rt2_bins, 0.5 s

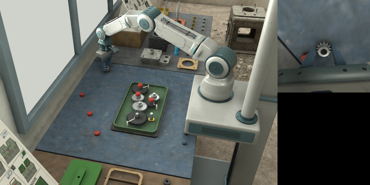R 683 -261 15, 0 0 -100, 38 92 0, 42. Base. Camera 121 1267 1039, 19 -78 -60, -97 -24 1

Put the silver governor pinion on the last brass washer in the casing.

0 128 128 128 128 128 128 255 128 128 128
